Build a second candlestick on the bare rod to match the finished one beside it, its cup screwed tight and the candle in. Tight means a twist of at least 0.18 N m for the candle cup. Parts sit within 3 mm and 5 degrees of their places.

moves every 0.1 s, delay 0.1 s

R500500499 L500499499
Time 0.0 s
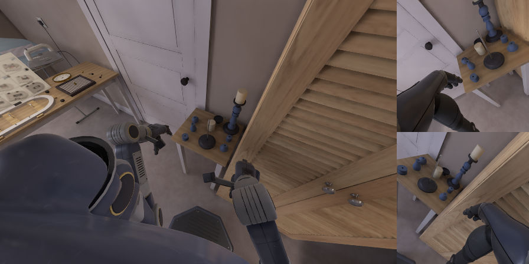C554 R532623287500600500538500592096t515488623i521606624m504606625r487607622l472604602e553630221 L456629332500600500462500408096t515512623i521394624m504394625r487393622l472396602e455630254

hold
Ri501500500r500489501l500498501
Ri502500500m501500500r500458494l502476507
Ri502500500m502500500r502437467l506446496
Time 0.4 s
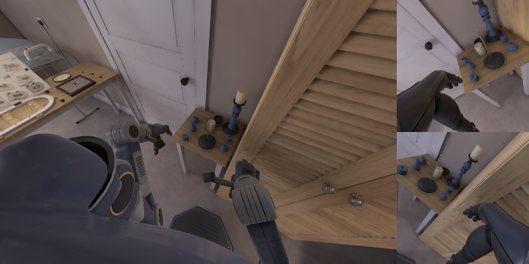C554 R532623287500600500538500592096t515488623i522605624m504606625r487599622l472602603e553630221 L456629332500600500462500408096t515512623i521394624m504394625r487393622l472396602e456630254

Rr503450448l507439468
Rr502477457l505462455
Rl501489465
Rl500500486
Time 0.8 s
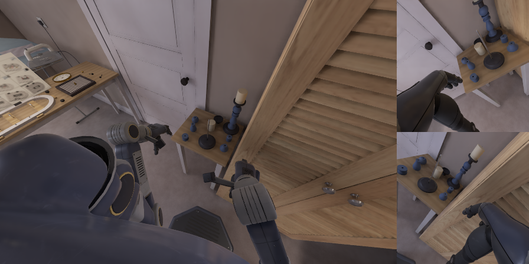C554 R532623287500600500538500592096t515488623i523606624m506606625r490540572l479538570e553630221 L456629332500600500462500408096t515512623i521394624m504394625r487393622l472396602e456630254

Rr500500498l500501494
Rr500500498
Rr500500498 Li501500500r500511501l500502501
Rr500500498 Li502500500m501500500r500542494l502524507
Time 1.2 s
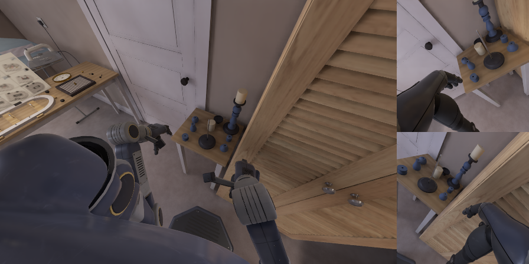C554 R532623287500600500538500592096t515488623i523606624m506606625r490539569l478539561e553630221 L456629332500600500462500408096t515512623i521394624m504394625r487393622l472396602e455630254

Li502500500m502500500r502563467l506554496
Rr500500498 Lr503551448l507561468
Rr500501499 Lr502523457l505538455
Rr500501499 Ll501511465
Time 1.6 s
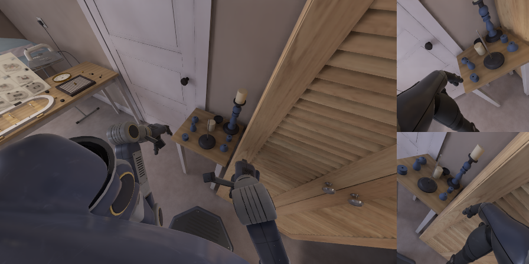C554 R532623287500600500538500592096t515488623i523606624m506606625r490539567l478539560e553630221 L456629332500600500462500408096t515512623i523394624m506394625r490460581l478459586e456630254

Ll500500486
Lr500500498l501500497
Lr500500498l501500498 B500502498
Lr500500498 B499509493
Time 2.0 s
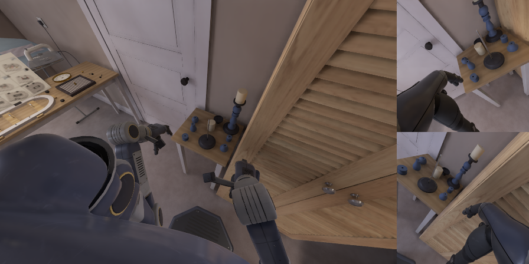C554 R532623287500600500538500592096t515488623i523606624m506606625r490540566l478539560e553630221 L456629332500600500462500408096t515512623i523394624m506394625r490461570l479462563e456630254

Lr500500498l500500498 B499517485
Lr500500498 B499526478
R496499500 Ll500500499 B499534471
Lr500499499l500499499 B498542465
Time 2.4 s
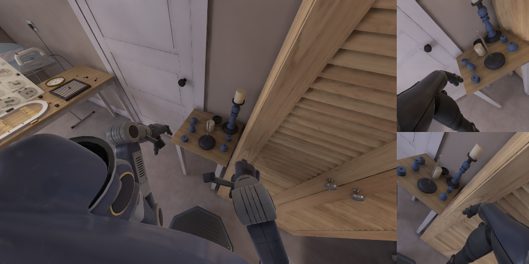C553 R532623287500600500538500592096t515488623i523606624m506606625r490540566l478539560e553630222 L456629332500600500462500408096t515512623i523394624m506394625r490461567l479462561e456630254

Lr500499499 B498548459
B498553454
B499558450
B499562447
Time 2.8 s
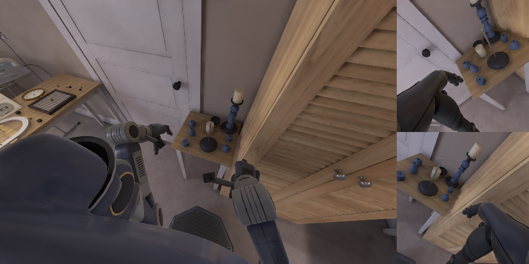C553 R532623287500600500538500592096t515488623i523606624m506606625r490540566l478539560e555630222 L456629332500600500462500408096t515512623i523394624m506394625r490460566l479461560e458630253

B499564445
B499566444
B499566444
B498565445
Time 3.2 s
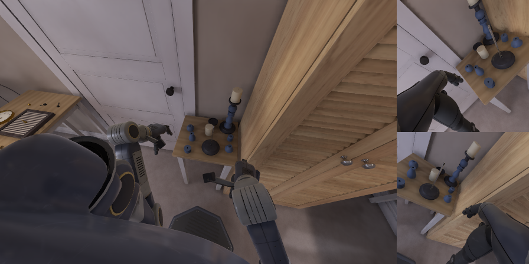C553 R532623287500600500538500592096t515488623i523606624m506606625r490540566l478539560e553630222 L456629332500600500462500408096t515512623i523394624m506394625r490460566l479461560e456630255

B498562447
B499559449
B499555453
B498549458
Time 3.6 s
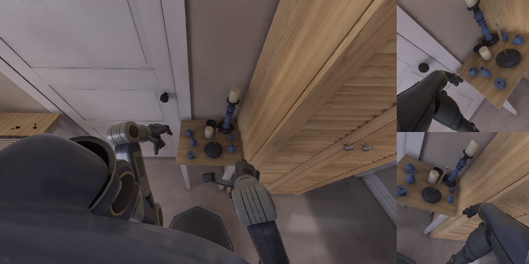C553 R533623287500600500538500592096t515488623i523606624m506606625r490540566l478539560e553630222 L456629332500600500462500408096t515512623i523394624m506394625r490460566l479461560e456630255

B498543463
B499536469
L502499498 B499528476
B499520483
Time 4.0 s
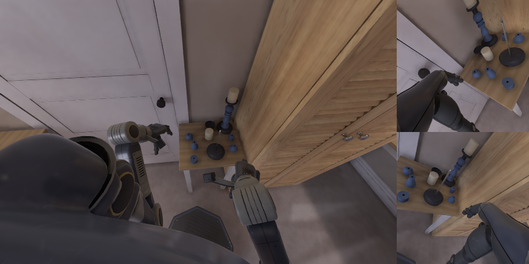C554 R533623287500600500538500592096t515488623i523606624m506606625r490540566l478539560e554630221 L457629332500600500462500408096t515512623i523394624m506394625r490460566l479461560e456630254

B499511490
hold
hold
hold
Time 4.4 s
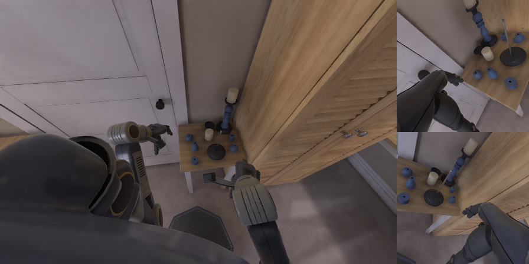C554 R533623287500600500538500592096t515488623i523606624m506606625r490540566l478539560e553630221 L457629332500600500462500408096t515512623i523394624m506394625r490460566l479461560e456630254

hold
hold
R514501501502502504500 L514504498499497498500t500494501i500510501m500507500
R530503503504503509500 L530508497499493496500t500488501i500515501m500512500
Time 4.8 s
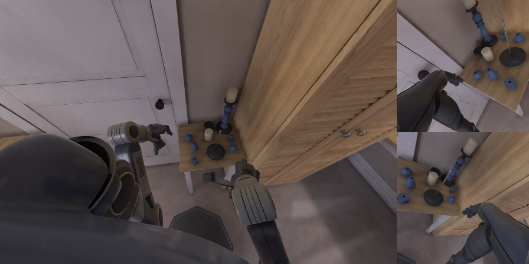C554 R532623287500600500538500592096t515488623i523606624m506606625r490540566l478539560e553630222 L456629332500600500462500408096t515512623i523394624m506394625r490460566l479461560e455630254

R543503502506504513500 L541511494499490495500t500488501i501513500m500512500
R548502502507505514500 L547514492499488494500t500487500i501511500m500512500
R548502503508506514500 L549516494499488494500t500488500i500512500m500512500
R546502504508506514500 L548516496499487494500t500487500i500506500m500512500
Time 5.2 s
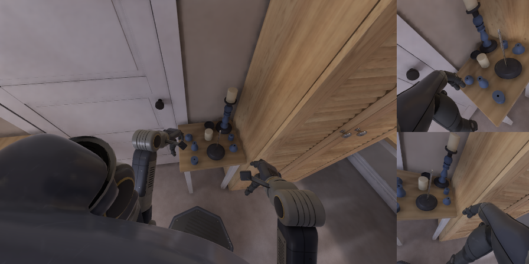C553 R550624290480598509544501590096t515488623i523606624m506606625r490540566l478539560e552629207 L475635330508600498477500403070t515496624i524413625m506410625r490460566l479461560e451628245

R545502506509506514500 L547517495499487494500t500495500i500505500m500506500
R545501507509506513500 L547518494500487494500t500496500i500503500m500505500
R538500504507505511500 L548516495500487494500t500497500m500504500
R528500501505503508500 L550515497500487494500t500493500i500503500r500500499l500500499
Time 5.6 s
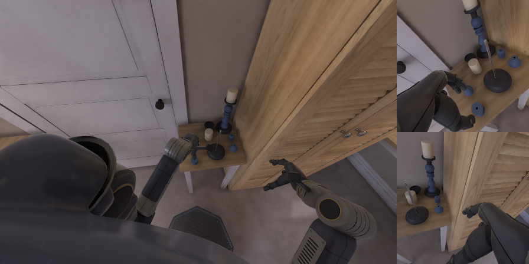C554 R570625293463590523552500585096t515488623i523606624m506606625r490540566l478539560e546628206 L497643328517599499496500400053t515488624i524420625m506419625r490460566l479461560e446627244

R514500500503502504500 L550516499500487494500t500498500i500501500r500500499l501500500
L549517501501487494500t500494499i500504499m500504499l500500499
R499499499 L548518503501487494500t500501500i500499500m501500500r500500501l500500501
L547518504501488493500t500502500i500499500
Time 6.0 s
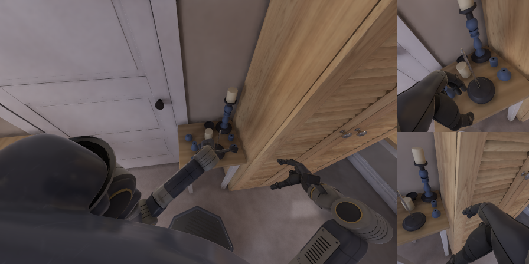C554 R575625293458587527554500584096t515488623i523606624m506606625r490540566l478539560e545629210 L519650329525597504515500401043t515482624i524424625m506424625r490460566l479461559e449630256

L546520509501488493500
L544521514502487492500m500499500
L540521520503487491500r500500499l501500500
L534520526503487491500
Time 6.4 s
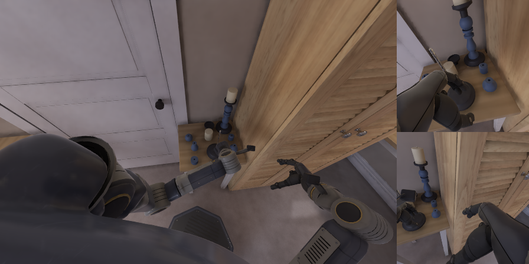C554 R575625293458587527554500584096t515488623i523606624m506606625r490540566l478539560e545629210 L540660334533594512534500406048t515485624i524422625m507422625r490460567l478461560e459629271

L526518534504486491500
L517515540504486492500
L509512536503489493500
L505508527502492495500
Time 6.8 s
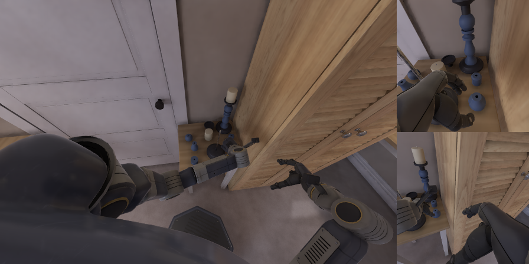C554 R575625293458587527554500584096t515488623i523606624m506606625r490540566l478539560e545629210 L550666348539589523550501414048t515485624i524422625m507422625r490460566l479461560e470625282

L501504514
L499500504
hold
hold
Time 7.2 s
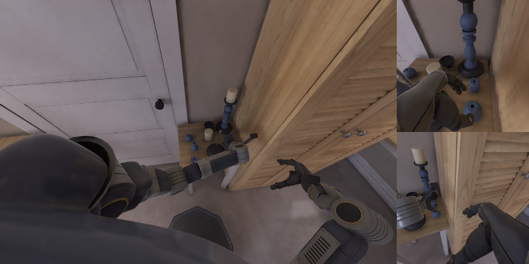C554 R575625293458587527554500584096t515488623i523606624m506606625r490540566l478539560e545629210 L551669355541587528556500417048t515485624i524422625m507422625r490460566l479461560e474623285

hold
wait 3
R498499499
hold
hold
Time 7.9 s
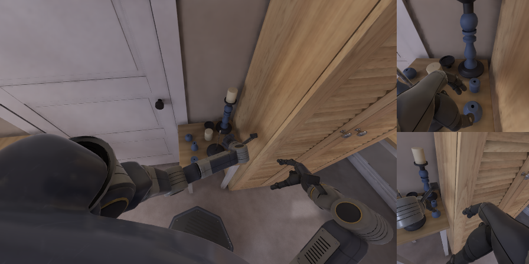C554 R575625293458587527554500584096t515488623i523606624m506606625r490540566l478539560e545629209 L551669355541587528556500417048t515485624i524422625m507422625r490460566l479461560e474623285

hold
L502508502
L505517503501499500500
R500500499 L506522503
L505522502
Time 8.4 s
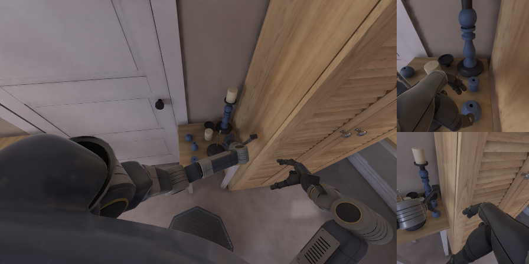C554 R575625293458587527554500584096t515488623i523606624m506606625r490540566l478539560e545629209 L552671356541587528556500417048t515485624i524422625m507422625r490460566l479461560e476622286

L504517503
L503512502
L501505501
hold
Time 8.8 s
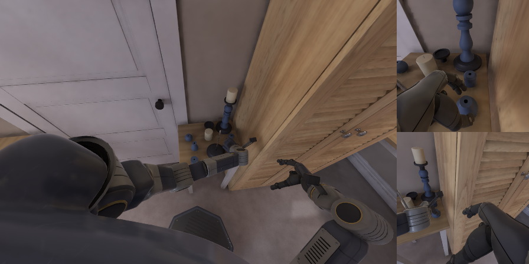C554 R575625293458587527554500584096t515488623i523606624m506606625r490540566l478539560e545629209 L555681358541587529557501418048t515485624i524422625m507422625r490460566l479461560e480620288

L499499500
hold
Lt500496500i500504500m500504500
Lt500495500i500505500m500505500
Lt500495500m500505500
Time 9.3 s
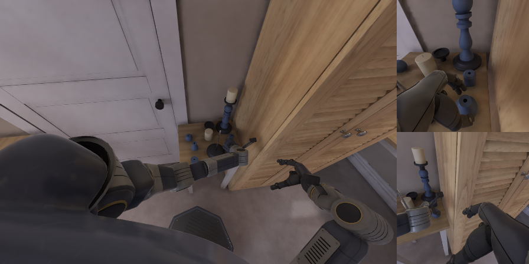C554 R575625293458587527554500584096t515488623i523606624m506606625r490540566l478539560e545629209 L555681358541587529557500418047t515484624i524422625m507422625r490460566l479461560e480620288

Lt500496500i500505500m500505500
Lt500496500i500505500m500505500
Lt500496500m500505500
Lt500496500i500504500m500505500
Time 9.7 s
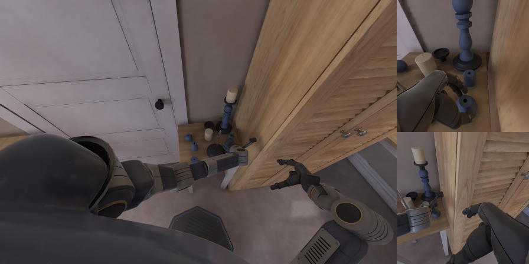C554 R575625293458587527554500584096t515488623i523606624m506606625r490540566l478539560e545629209 L555681358541587529557500418036t515479624i524428625m507428625r490460566l479461560e480620288

Lt500496500i500504500m500505500
Lt500496500i500504500m500501500
Lt500501500i500505500
Li500505500m500499499
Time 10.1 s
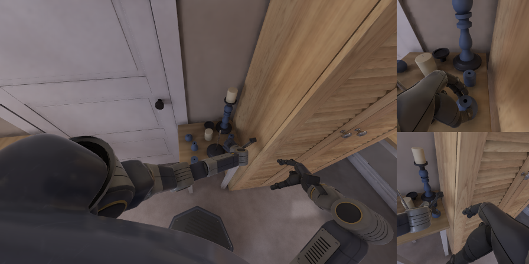C554 R575625293458587527554500584096t515488623i523606624m506606625r490540566l478539560e545629209 L555681358541587529557500418027t515476625i524434625m507433626r490460566l479461560e480620288

Lt500497499i499500500m500502499
Lt500489498i499501499m500505499r500500499l500500499
Lt501483496i499504498m499507498r500500497l500500497
Lt501483496i500506498m499507498
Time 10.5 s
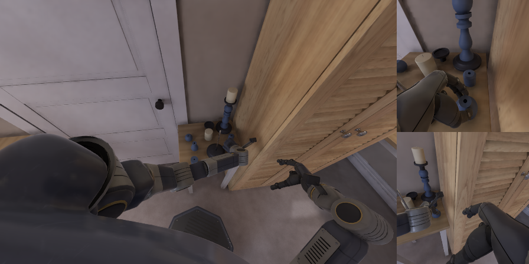C554 R575625293458587527554500584096t515488623i523606624m506606625r490540566l478539560e545629209 L555681358541587529557500418026t515475624i523435625m507433625r490460565l479461559e480620288

L499498499i499507498m499508497r500500497l501500497
L499491498r500500497l501499498
L499481496i499507498m500509497l501499498
L497467490t501484496r500500497l500500498
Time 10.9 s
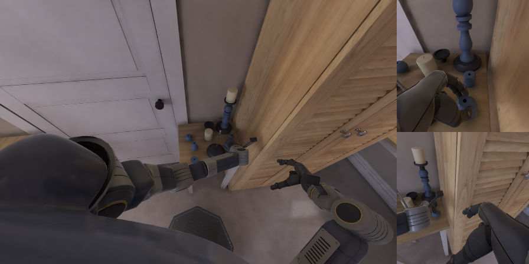C554 R575625293458587527554500584096t515488623i523606624m506606625r490540566l478539560e545629209 L555678357541587529557500418024t515473624i523436625m506433625r490460562l479460556e480620288

L495458484500501500500l500500498
L492455481r500499497l500500498
L490456479l500499498
L489454481
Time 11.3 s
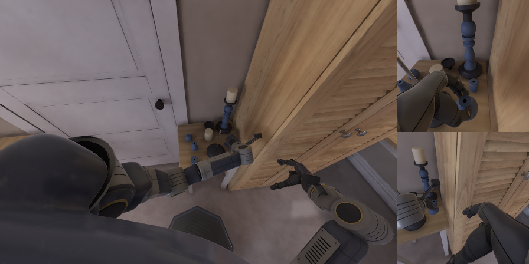C554 R575625293458587527554500584096t515488623i523606624m506606625r490540566l478539560e545629209 L552661351541587528556500417024t515473624i524436625m506433625r490460559l479460553e475623284

L487451485500501500500r500499498l500499498
L485451488
L483453491e498499505
L479454497500499500500r499498499
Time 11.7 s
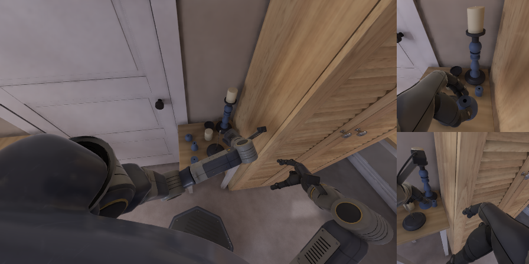C554 R575625293458587527554500584096t515488623i523606624m506606625r490540566l478539560e545629209 L547640344542586528555500417024t515473624i524436625m506433625r490459556l478459551e472625282

L473455503
L467461509500499500500
L464469515
L466481518
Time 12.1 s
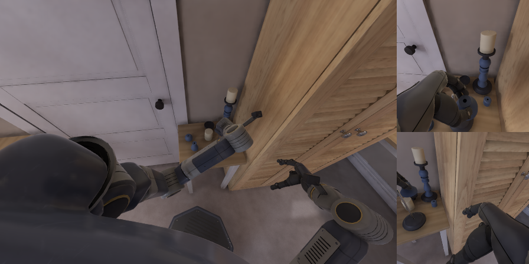C554 R575625293458587527554500584096t515488623i523606624m506606625r490540566l478539560e545629210 L534622347542586528556500417024t515473624i524436625m506433625r490457556l478458551e470624284

L473492516
L483501510
L493505504
L498504500
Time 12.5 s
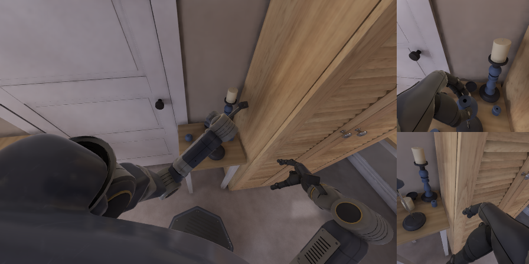C554 R575625293458587527554500584096t515488623i523606624m506606625r490540566l478539560e545629209 L525620352541587528556500417024t515473624i524436625m506433625r490457556l478458551e467625284

hold
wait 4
L499498499m500510496
hold
hold
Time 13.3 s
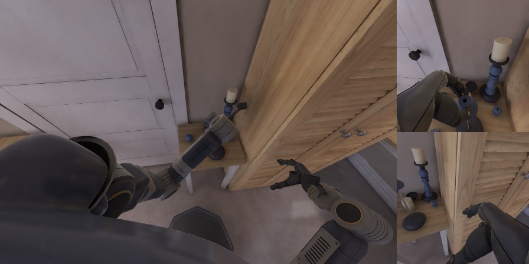C554 R575625293458587527554500584096t515488623i523606624m506606625r490540566l478539560e545629209 L525621353541587528557500418024t515473624i524436625m506433625r490457556l478458551e466626283

hold
L500500498499500501500
L501500497498500502500
L501501497499500502500
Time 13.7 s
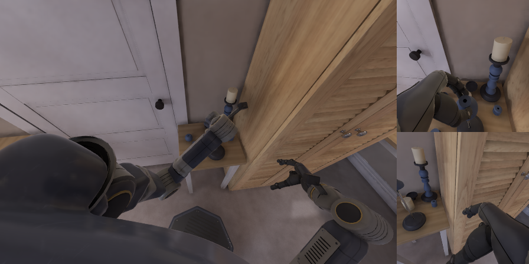C554 R575625293458587527554500584096t515488623i523606624m506606625r490540566l478539560e545629209 L525620352540587528557500418024t515473624i524436625m507434625r490457556l478458551e467625284

L501503497499500502500
L500505498
L500506499
L499507499
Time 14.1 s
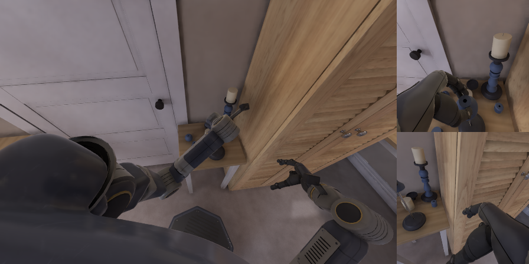C554 R575625293458587527554500584096t515488623i523606624m506606625r490540566l478539560e545629209 L525622352538588526557500418024t515473624i524436625m507434625r490457556l478458551e467625284

L499507499
L499504499
L499501499
hold
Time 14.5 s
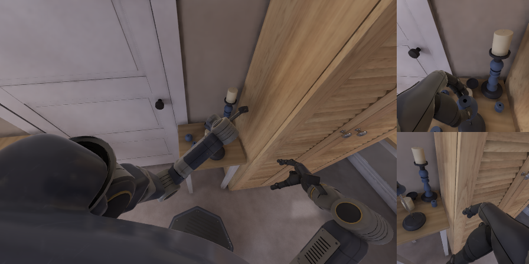C554 R575625293458587527554500584096t515488623i523606624m506606625r490540566l478539560e545629209 L525625351538588526557500418024t515474624i524436625m507434625r490457556l478458551e466626282

hold
L499512499
L500526499
L500538499
L500544498
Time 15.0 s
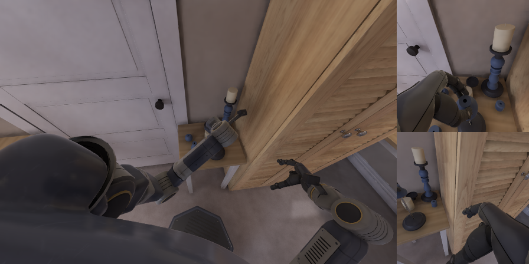C554 R575625293458587527554500584096t515488623i523606624m506606625r490540566l478539560e545629209 L525631351538589526557500418024t515473624i524436625m507434625r490457556l478458551e464627280

L500546498
L500545498
L500547498
L500548499
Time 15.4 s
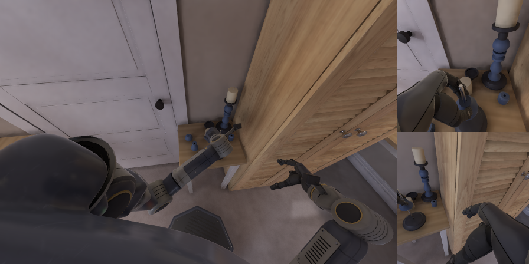C554 R575625293458587527554500584096t515488623i523606624m506606625r490540566l478539560e545629209 L525650351538589526557500418024t515473624i524436625m507433625r490457556l478458551e459629272

L499544500
L499539500
L499528500
L499516499
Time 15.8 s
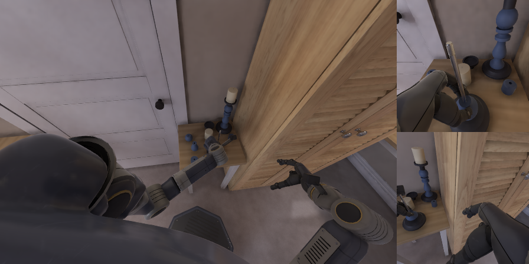C554 R575625293458587527554500584096t515488623i523606624m506606625r490540566l478539560e545629210 L525668351538589526557500417024t515473624i524436625m507433625r490457556l478458551e457629269

L500507499
hold
hold
Lt501488497i499505499m499508497
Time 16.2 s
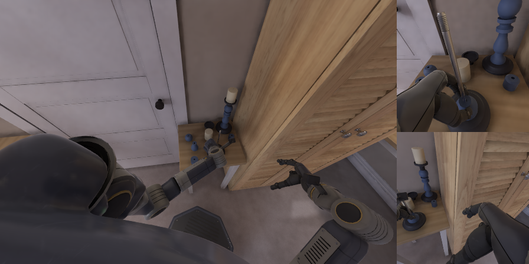C554 R575625293458587527554500584096t515488623i523606624m506606625r490540566l478539560e545629210 L525674351538588526557500418024t515474624i524436625m507434625r490457556l478458551e457629269

Lt500496499i500502500m500503499
Lt500501500i500499500m500499500
Lt500502500i500498500m500498500
Lt500503500i500496500m500497500
Lt500504500i500496500m500496500
Lt500511500i500487500m500488500r500502504l500500503
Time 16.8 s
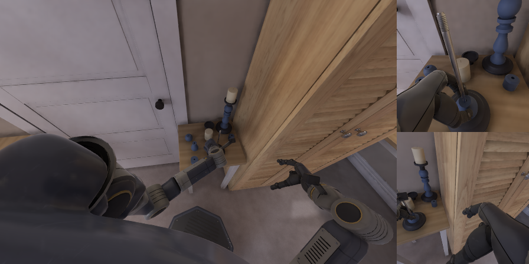C554 R575625293458587527554500584096t515488623i523606624m506606625r490540566l478539560e545629210 L525674351538588526557500418030t515477624i524433625m507431625r490457556l478458551e457629269

Lt500517500i500481500m500483500r500501504l500501503
L499499499t500514500r500502507l501502506
Li500491500l500501503
Lr500500504l500500503
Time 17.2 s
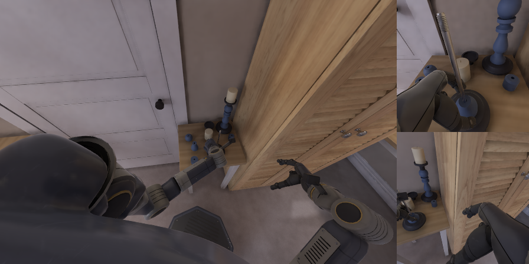C554 R575625293458587527554500584096t515488623i523606624m506606625r490540566l478539560e545629210 L525674351538588526557500418063t515493625i524414625m507414625r490459562l478460556e457629269

Lr500500502l500500502
L497498499r500500502
L488491498500498499500
L477482497501497499500r500500501l501500501
L466477496501495499500r500500501
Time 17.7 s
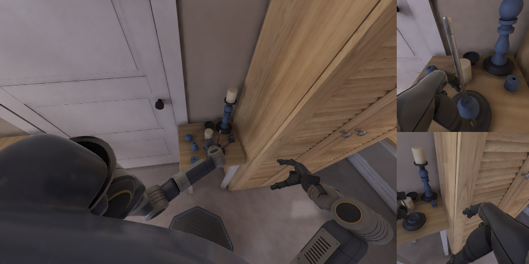C554 R575625293458587527554500584096t515488623i523606624m506606625r490540566l478539560e545629209 L523673351539588527558500418066t515494624i524413625m507413625r490460565l478460558e456630268

L458477495501493499500
L455482495501492499500l500501501
L453488497500491500500
L453499499500490500500
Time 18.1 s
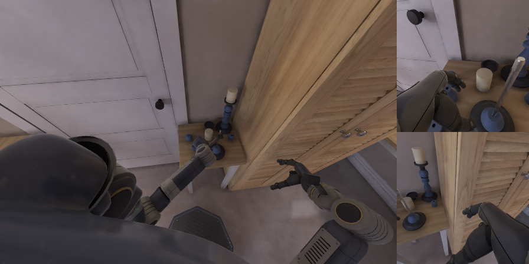C554 R575625293458587527554500584096t515488623i523606624m506606625r490540566l478539560e545629210 L509664350538587531564500423066t515494624i524413625m507413625r490460566l479460559e450630257

L456509501501490499500
L466513501501492499500
L477511501501495500500
L488506501501498500500
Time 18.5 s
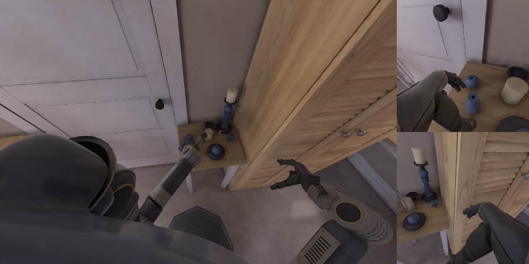C554 R575625293458587527554500584096t515488623i523606624m506606625r490540566l478539560e545629210 L488666350533587537575499433066t515494624i524413625m507413625r490460566l479461560e447628248

hold
L499500499
hold
L501501500
